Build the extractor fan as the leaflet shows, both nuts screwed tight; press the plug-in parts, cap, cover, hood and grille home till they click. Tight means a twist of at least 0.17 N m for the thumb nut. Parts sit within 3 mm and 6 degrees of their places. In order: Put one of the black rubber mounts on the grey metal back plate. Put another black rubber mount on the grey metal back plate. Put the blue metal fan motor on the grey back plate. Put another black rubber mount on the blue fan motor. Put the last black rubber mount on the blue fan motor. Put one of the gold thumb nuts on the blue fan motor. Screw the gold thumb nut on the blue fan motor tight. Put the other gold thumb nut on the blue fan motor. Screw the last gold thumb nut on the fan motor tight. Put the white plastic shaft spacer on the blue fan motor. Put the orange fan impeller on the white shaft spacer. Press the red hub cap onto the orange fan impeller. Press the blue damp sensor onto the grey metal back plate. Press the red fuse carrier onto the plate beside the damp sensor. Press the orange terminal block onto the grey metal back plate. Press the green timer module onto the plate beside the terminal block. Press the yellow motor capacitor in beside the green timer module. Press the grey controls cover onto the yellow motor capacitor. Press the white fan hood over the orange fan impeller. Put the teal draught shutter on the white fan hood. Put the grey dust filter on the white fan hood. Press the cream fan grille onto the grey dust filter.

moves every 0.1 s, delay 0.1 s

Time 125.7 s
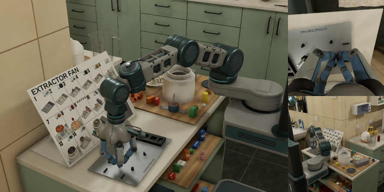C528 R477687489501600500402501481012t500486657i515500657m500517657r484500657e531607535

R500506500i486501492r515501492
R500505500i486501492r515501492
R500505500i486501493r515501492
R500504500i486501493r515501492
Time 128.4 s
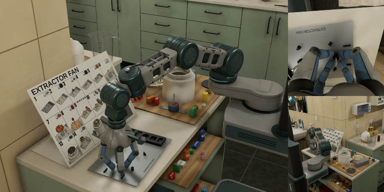C528 R477691489501600500402500481027t500478657i522500657m500524657r478500657e530609535

Rr498500500
hold
Rt500503499i495500498m500496498r505500498
Rt500506497i490500496m500491496r510500496
Rt500507497i488500495m500489495r512500495
R500493500i492500497m500492497r508500497
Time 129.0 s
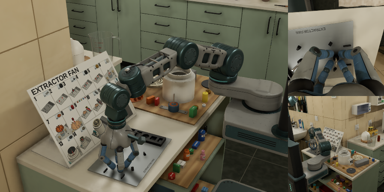C528 R477691489501600500402501481021t500480656i519500656m500520655r479500655e530609535

R501481500t500494503i508500504m500507504r494500504e504495501
R501473500t500493504i510500505m500509505r492500505
R501471500501501501500i510500504m500509504
R500478500t500498500i503500501m500503501r497500501
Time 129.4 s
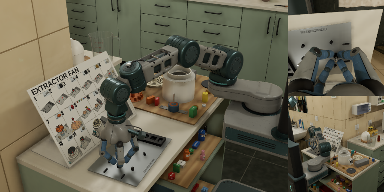C528 R478685489501600500402500481024t500478657i521500657m500521657r479500657e531607535

R501491500t500500499r500500499
Ri498500499m500499499r501500499
hold
hold
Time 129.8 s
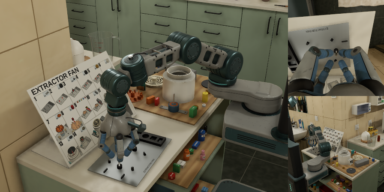C528 R478679489500600500402500482028t500477657i523500658m500523657r477500657e532605535

hold
hold
R500500499
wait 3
R506492513t500493500i508500500m500508500r493500500
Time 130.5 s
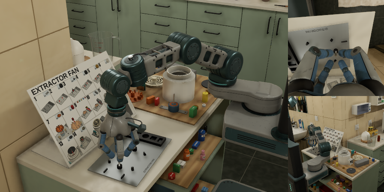C528 R478679488500600501402500482028t500477657i523500658m500523657r477500657e532605535

R512485526500499499500t500485500i515500500m500515500r485500500
R514480533499499499500i514500500
R515482533
R519488536500497500500
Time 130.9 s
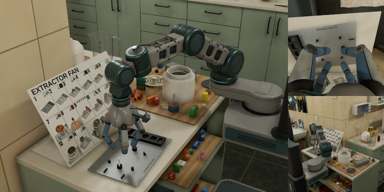C528 R482674497500600500402500481052t500464657i535500658m500535657r465500658e537599543

R523493541500495500500e525484535
R525496544500495499500
R526497545500494499500
R526497544500494499500
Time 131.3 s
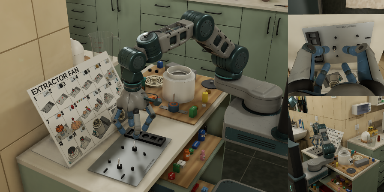C528 R491670514499600499403499476057t500462657i538500658m500538657r462500657e547591558

R526496544501494499500
R525496544501494499500
R525497543500494499500
R526497544500495499500
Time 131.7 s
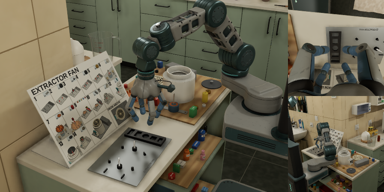C528 R502669533499600500406499466057t500462657i538500658m500538657r462500657e560583571

R526497544500495499500
R525496544501494499500
R524496544501494499500
R524496543500495499500
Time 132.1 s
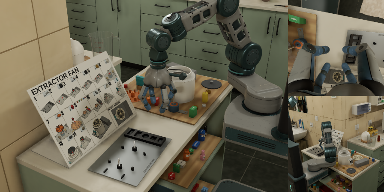C528 R513668552500600500409500458057t500462657i538500658m500538657r462500657e573577583

R524496542500495499500
R520498536501495500500
R516501528501497500500
R513502524500498499500
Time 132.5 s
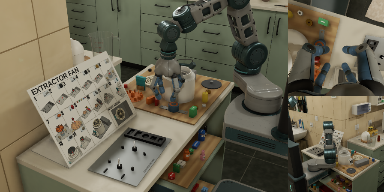C528 R523666570500600500413500451057t500462657i538500658m500538657r462500657e586573591

R513502525500498499500
R513503525500498500500
R512503523501498500500
R507501514
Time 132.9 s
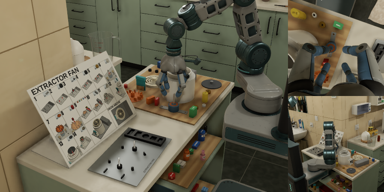C528 R529668580500600499414500449057t500462657i538500658m500538657r462500657e592572595

R502500505
hold
hold
hold
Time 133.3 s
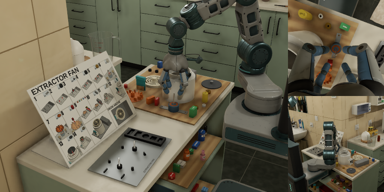C528 R531668584500600500415500448057t500462657i538500658m500538657r462500657e594571596

R500510500
R500519500
R500522500
R500521500e493507497
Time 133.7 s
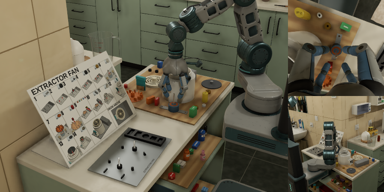C528 R530673584500600500415500448057t500462657i538500658m500538657r462500657e592572595

R500522500
R501521500
R500516500
R500511500
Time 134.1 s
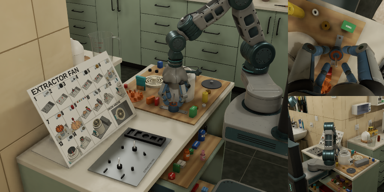C528 R531682584501600500415501448057t500462657i538500658m500538657r462500657e588575594

R500509500
R499508500
R499508500
R500508500
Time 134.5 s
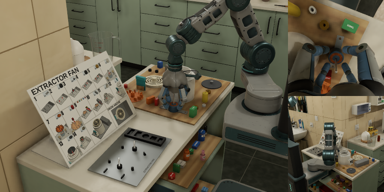C528 R530686584500600500415500448057t500462657i538500658m500538657r462500657e586576594

hold
hold
hold
Rt500505500i495500500m500496500r505500500
hold
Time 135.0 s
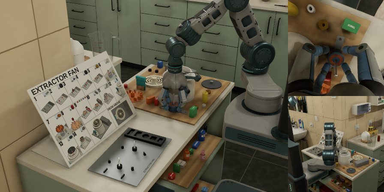C528 R530688584500600500415500448057t500462657i538500658m500538657r462500657e585577594

Rt500505500i495500500m500496500r505500500
Rt500505500i495500500m500496500r505500500
Rt500505500i495500500m500496500r505500500
Rt500505500i495500500m500496500r502500500
